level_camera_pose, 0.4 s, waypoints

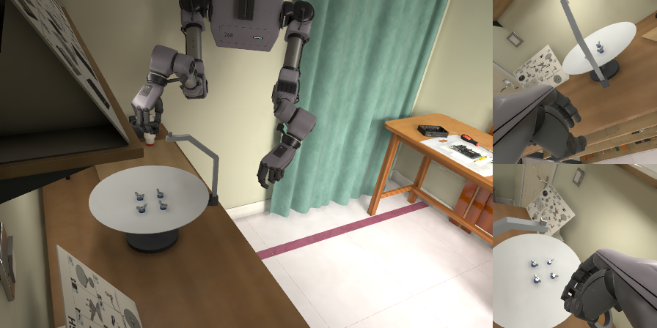R -254 523 1084, 7 100 3, -48 6 -88, 17, tips 15 30 124, 22 63 125, 5 63 125, -12 42 56, -28 39 51. L 133 653 1020, 0 100 -1, 75 0 67, 23, tips 15 -28 124, 22 -66 125, 5 -65 125, -11 -40 66, -27 -38 60. Base. Camera 857, 4 50 86, 100 -9 0
R436631521507600503452506412017t500500500i500500500m500500500r500500500l500500500 L533663505500600499575500567023t500500500i500500500m500500500r500500500l500500500 B500500500

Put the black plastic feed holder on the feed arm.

R448613502506600502499502400003t505538481i498479491m500480490r500499502 L533663505499600500575500567023
